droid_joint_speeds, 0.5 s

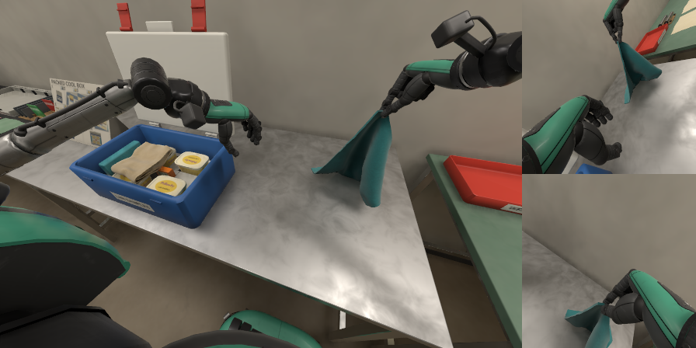R joints 70 39 -41 104 55 -75 39, 587 -104 1143, 19 30 -93, 95 20 26, 0, tips 15 39 125, 16 52 126, 7 45 63, -10 43 56, -22 42 51. L joints 42 79 -24 132 80 -59 15, 439 196 1077, 17 -12 -98, -80 56 -20, 44, tips 15 -17 124, 21 -76 125, 4 -76 125, -12 -77 122, -28 -79 109. Torso joints 275. Base. Head 20 40. Camera 120 29 1332, 66 26 -71, 34 -94 -3

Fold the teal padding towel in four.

[0.04, 0.11, 0.17, 0.25, 0.17, -0.10, 0.23, 1.00, 0.000, 0.000, 0.000, 0.000, 0.000, 0.000, 0.000, 0.000, 0.000, 0.000, 0.000, 0.000, 0.000, 0.000, 0.000, 0.00, 0.00, 0.00, 0.00, 0.00, 0.00, 0.00, 0.54, 0.000, 0.000, 0.000, 0.000, 0.000, 0.000, 0.000, 0.000, 0.000, 0.000, 0.000, 0.000, 0.000, 0.000, 0.000, 0.001, 0.000, 0.000, 0.000, 0.00, 0.00]
